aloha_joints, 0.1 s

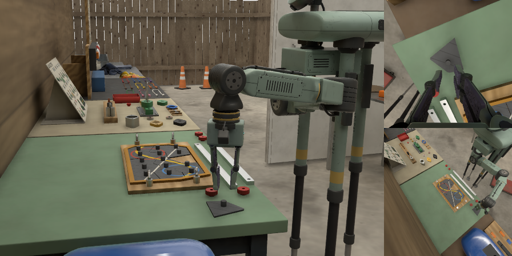R joints -92 101 83 80 -99 -99 122, 587 459 62, 0 0 -100, 94 -34 0, 26. Torso joints 616. Base. Camera 864 1446 428, -19 -96 -22, -98 19 0
[-1.614, 1.755, 1.441, 1.390, -1.728, -1.726, 2.121, 0.22, 0.616, 0.000, 0.000, 0.000]

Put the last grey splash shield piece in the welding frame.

[-1.597, 1.726, 1.459, 1.356, -1.698, -1.708, 2.145, 0.22, 0.616, 0.000, 0.000, 0.000]
